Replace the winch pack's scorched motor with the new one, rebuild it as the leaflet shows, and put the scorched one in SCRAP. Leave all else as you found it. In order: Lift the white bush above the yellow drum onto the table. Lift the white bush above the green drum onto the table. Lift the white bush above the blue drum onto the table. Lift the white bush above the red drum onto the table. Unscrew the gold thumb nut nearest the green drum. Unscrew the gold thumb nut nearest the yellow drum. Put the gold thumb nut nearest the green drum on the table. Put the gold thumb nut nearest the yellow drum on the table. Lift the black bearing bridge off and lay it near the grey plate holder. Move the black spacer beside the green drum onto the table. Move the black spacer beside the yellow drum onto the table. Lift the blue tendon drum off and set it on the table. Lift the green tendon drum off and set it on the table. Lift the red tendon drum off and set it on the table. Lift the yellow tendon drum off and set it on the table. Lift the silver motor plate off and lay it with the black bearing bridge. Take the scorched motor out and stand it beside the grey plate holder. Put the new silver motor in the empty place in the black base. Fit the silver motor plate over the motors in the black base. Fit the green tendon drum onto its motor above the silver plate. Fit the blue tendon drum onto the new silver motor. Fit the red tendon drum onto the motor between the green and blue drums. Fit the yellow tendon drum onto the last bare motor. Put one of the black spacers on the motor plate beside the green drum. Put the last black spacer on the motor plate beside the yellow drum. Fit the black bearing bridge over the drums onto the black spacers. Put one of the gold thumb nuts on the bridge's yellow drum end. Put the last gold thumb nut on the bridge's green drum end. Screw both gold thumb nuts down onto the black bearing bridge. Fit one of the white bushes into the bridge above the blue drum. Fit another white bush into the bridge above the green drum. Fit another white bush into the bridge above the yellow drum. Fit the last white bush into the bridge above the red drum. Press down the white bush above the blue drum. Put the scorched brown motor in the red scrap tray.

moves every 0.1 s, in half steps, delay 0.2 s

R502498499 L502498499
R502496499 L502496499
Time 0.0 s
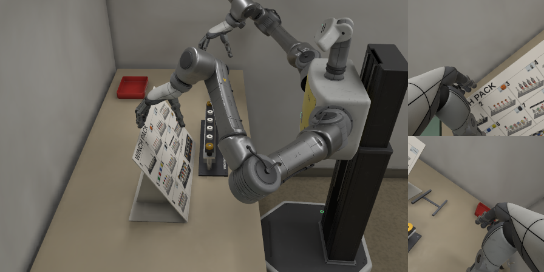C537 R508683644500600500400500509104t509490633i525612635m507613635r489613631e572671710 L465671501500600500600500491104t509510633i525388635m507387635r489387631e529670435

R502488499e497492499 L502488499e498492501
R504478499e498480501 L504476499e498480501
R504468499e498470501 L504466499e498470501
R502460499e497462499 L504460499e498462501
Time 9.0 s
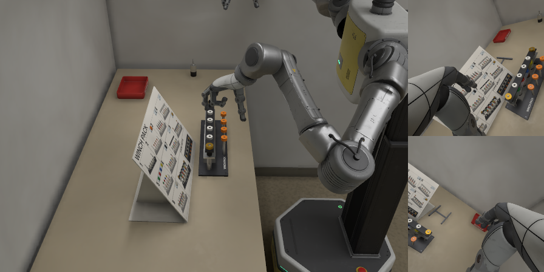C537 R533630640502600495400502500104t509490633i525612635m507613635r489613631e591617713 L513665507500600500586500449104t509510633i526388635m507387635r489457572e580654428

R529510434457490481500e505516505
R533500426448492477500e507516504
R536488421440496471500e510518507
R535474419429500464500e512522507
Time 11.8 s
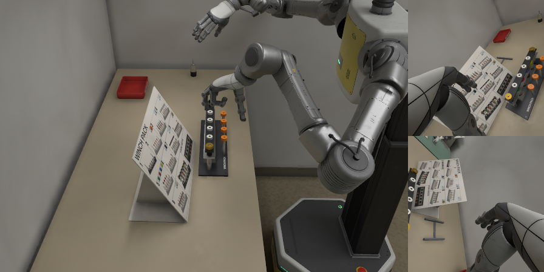C537 R502659633459591512434480428104t509490633i525612635m506613635r489613631e588653710 L513665507500600500586500449104t509510633i526388635m507387635r489457572e580654428

R536516496486524465500e485504490
R532510497489520470500e488502493
R525506499492516477500e490502494
R516504499496510487500e493500496
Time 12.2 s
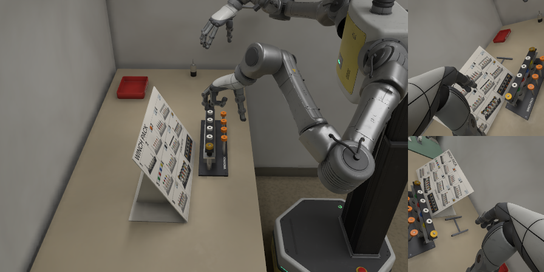C537 R512664632491600503416494446104t509490633i525612635m506613635r489613631e586655708 L513665507500600500586500449104t509510633i526388635m507387635r489457572e580654428

R510502499498504492500e495504495
hold
hold
hold
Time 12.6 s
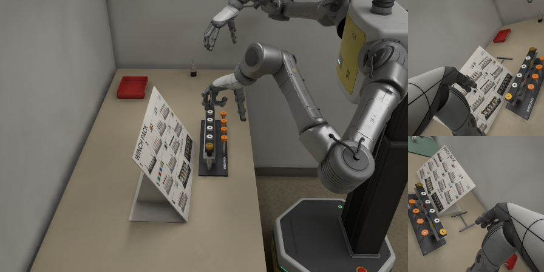C537 R515665631500600499413500452104t509490633i525612635m506613635r489613631e585655707 L513665506500600500586500449104t509510633i526388635m507387635r489457572e580654428

hold
hold
R504496501
hold
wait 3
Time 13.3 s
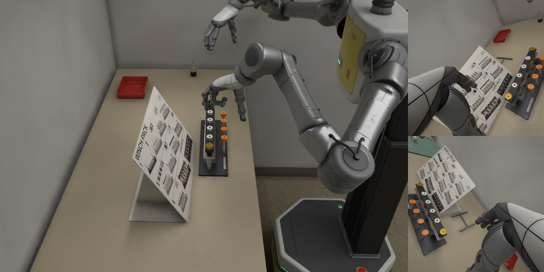C537 R515665632500600500413500451104t509490633i525612635m506613635r489613631e585655707 L513665507500600500586500449104t509510633i526388635m507387635r489457572e580654428

Rr499486501
Rr499458493
Ri501500500r500435465
Rr501446446
Rr502473452
hold
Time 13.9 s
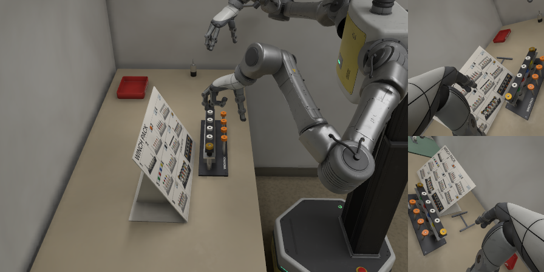C537 R515665632500600500413500451104t509490633i525612635m506613635r487556612e585655707 L513665507500600500586500449104t509510633i526388635m507387635r489457572e580654428

Rr501499492
Rt500503501i500499500m500499500r500501495 Lt500497501i500501501m500501500
R501510489500504500500t501506501i500495501m500496500 L501510510500498500500t501494501i500505501m500504500
R497526476500506500500t501509501i500492501m500492500 L496526524500494500500t501491501i500508501m500508500
